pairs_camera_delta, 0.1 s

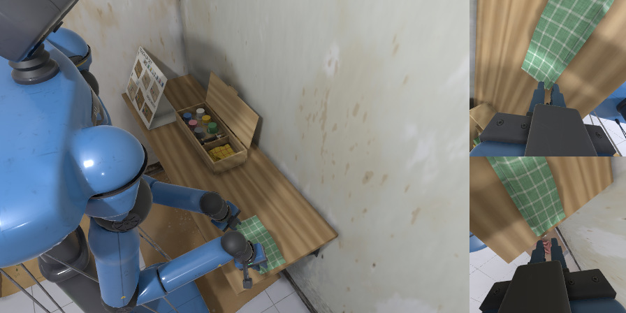R 87 363 1072, 40 51 76, 89 -40 -20, 16. L 2 255 1202, 34 47 82, -62 76 -18, 16. Base. Camera 1900, -1 -71 -71

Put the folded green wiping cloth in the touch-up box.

R: position x=+7 y=+2 z=-11 rotation rx=+1.9 ry=+4.3 rz=+7.8 grip=+34 | L: position x=+9 y=+2 z=-3 rotation rx=-3.1 ry=-6.5 rz=-5.1 grip=+38 | base forward=+0 left=+0 turn_left=+0.0
